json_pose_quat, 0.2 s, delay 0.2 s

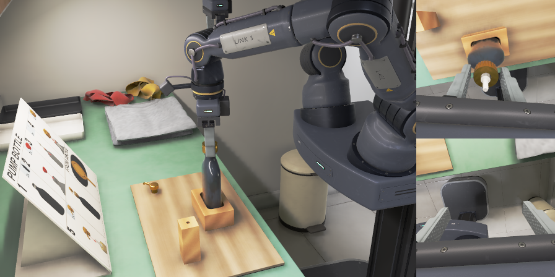R 373 -245 346, 0 0 -100, 0 -100 0, 110. L 477 106 196, -1 0 -100, -22 -97 0, 43. Base. Camera 661 960 633, -19 -88 -43, -97 22 -4
{"right": {"position": [0.373, -0.245, 0.346], "rotation": [0.000, -1.000, 0.001, 0.000], "gripper": 0.110}, "left": {"position": [0.477, 0.106, 0.196], "rotation": [0.000, -0.994, 0.112, 0.003], "gripper": 0.043}, "base": [0.000, 0.000, 0.000]}

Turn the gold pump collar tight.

{"left": {"position": [0.478, 0.106, 0.197], "rotation": [0.000, -0.960, -0.279, 0.002]}}
